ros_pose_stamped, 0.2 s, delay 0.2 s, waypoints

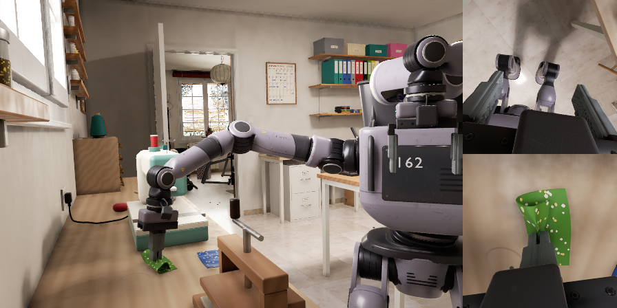R 430 -660 787, 11 -7 -99, -85 51 -13, 3. L 402 -39 1032, 0 0 -100, 0 -100 0, 94. Camera 1129 -111 1120, -91 -41 -8, -41 91 -3
right_pose: {position: {x: 0.4295, y: -0.6599, z: 0.7865}, orientation: {x: -0.492, y: 0.868, z: -0.057, w: 0.029}}
right_gripper: {position: 0.0027}
left_pose: {position: {x: 0.4020, y: -0.0391, z: 1.0323}, orientation: {x: 1.000, y: 0.001, z: 0.000, w: 0.001}}
left_gripper: {position: 0.0940}

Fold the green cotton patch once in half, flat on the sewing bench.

right_pose: {position: {x: 0.4257, y: -0.6584, z: 0.7801}, orientation: {x: -0.495, y: 0.866, z: -0.057, w: 0.032}}
right_gripper: {position: 0.0032}
